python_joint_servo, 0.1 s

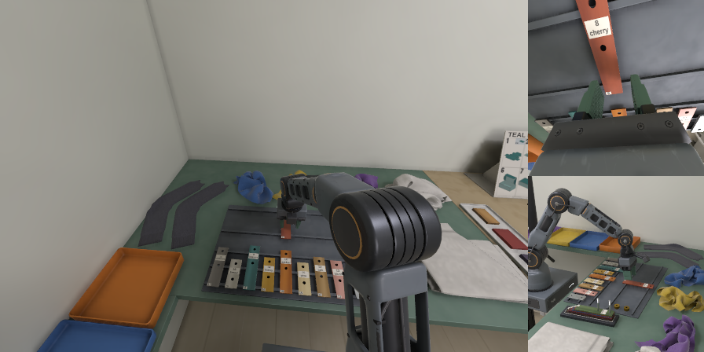R joints -18 23 103 -3 47 18, 513 136 65, 12 -1 -99, 3 -100 1, 44. Torso joints 405. Base. Camera 27 176 628, 80 9 -60, 11 -99 0
arm.servo_j([-0.308, 0.410, 1.794, -0.059, 0.821, 0.319])
arm.gripper.move(0.044)
torso.move(0.405)
base.move(0.000, 0.000, 0.000)

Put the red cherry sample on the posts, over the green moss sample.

arm.servo_j([-0.321, 0.454, 1.777, -0.051, 0.794, 0.328])
